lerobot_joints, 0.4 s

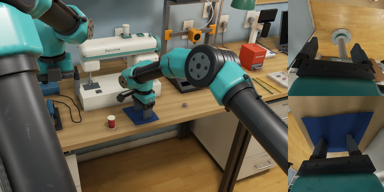R joints -13 74 58 -24 55 -81, 797 -63 14, 0 0 -100, 95 33 0, 56. L joints -10 28 101 -24 57 24, 609 250 284, 0 0 -100, 0 -100 0, 94. Camera -64 214 699, 79 -26 -56, -29 -96 3
{"right_j1.pos": -13.3, "right_j2.pos": 73.8, "right_j3.pos": 58.0, "right_j4.pos": -23.8, "right_j5.pos": 55.4, "right_j6.pos": -80.8, "right_grip.pos": 60, "left_j1.pos": -9.7, "left_j2.pos": 28.0, "left_j3.pos": 101.2, "left_j4.pos": -23.8, "left_j5.pos": 56.7, "left_j6.pos": 23.9, "left_grip.pos": 100}

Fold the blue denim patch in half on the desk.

{"right_j1.pos": -13.2, "right_j2.pos": 74.1, "right_j3.pos": 58.2, "right_j4.pos": -24.0, "right_j5.pos": 55.0, "right_j6.pos": -80.7, "right_grip.pos": 51, "left_j1.pos": -9.7, "left_j2.pos": 28.0, "left_j3.pos": 101.2, "left_j4.pos": -23.8, "left_j5.pos": 56.7, "left_j6.pos": 23.9, "left_grip.pos": 100}
